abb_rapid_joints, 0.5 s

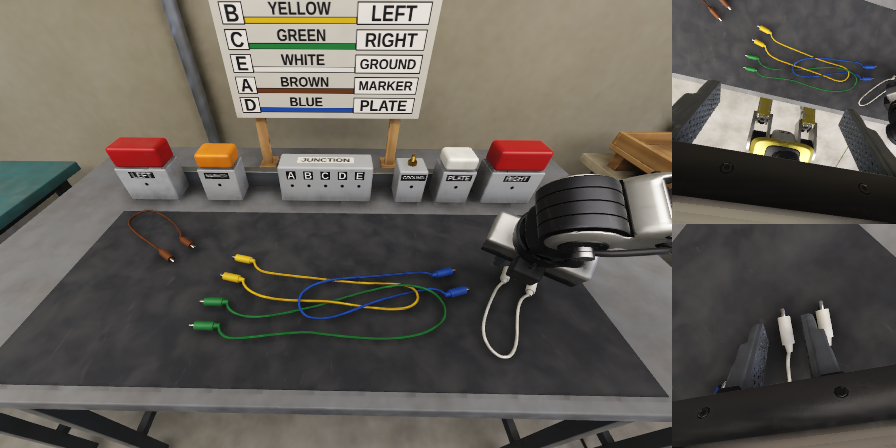R joints 112 61 -125 133 -122 82 112, 400 -286 38, 41 -29 -87, -58 -81 0, 32. L joints 146 9 -118 49 -38 115 -142, 431 107 430, 0 0 -100, 0 -100 0, 110. Torso joints 348. Base. Head 0 43. Camera 123 0 385, 73 0 -68, 0 -100 0
T_ROB_R: MoveAbsJ [112.2,60.9,-124.8,133.3,-121.9,81.6,112.0], vmax, fine, tool0;
T_ROB_R: g_MoveTo 32.0;
T_ROB_L: MoveAbsJ [146.3,9.2,-118.2,49.2,-37.6,115.2,-142.1], vmax, fine, tool0;
T_ROB_L: g_MoveTo 110.0;
Set_torso [348.3];
Set_base [0.0,0.0,0.0];
Set_head [0.0,42.9];

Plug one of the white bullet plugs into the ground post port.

T_ROB_R: MoveAbsJ [110.0,59.9,-125.2,132.5,-123.6,81.3,114.5], vmax, fine, tool0;
T_ROB_R: g_MoveTo 29.0;
Set_base [-0.2,0.0,0.0];
